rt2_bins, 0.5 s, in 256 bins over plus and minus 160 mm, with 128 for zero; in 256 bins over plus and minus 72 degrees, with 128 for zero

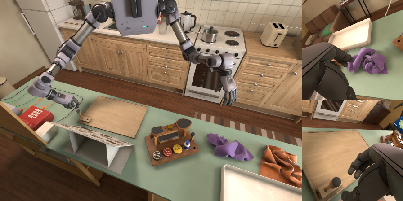R 386 -514 174, 0 0 -100, 0 100 0, 35, tips 15 22 124, 23 72 125, 5 72 125, -11 40 66, -27 38 59. L 592 425 256, 0 0 -100, -100 0 0, 96, tips 15 12 123, 26 -105 124, 5 -106 125, -16 -106 122, -40 -102 103. Base. Camera 1125 -124 892, -68 14 -72, 21 98 -1

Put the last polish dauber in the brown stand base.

0 119 140 92 128 128 128 163 128 128 128 128 128 128 128 128 128 128 128 128 128 128 128 128 128 128 128 128 128 0 128 128 128 128 128 128 128 128 128 128 128 128 128 128 128 128 128 128
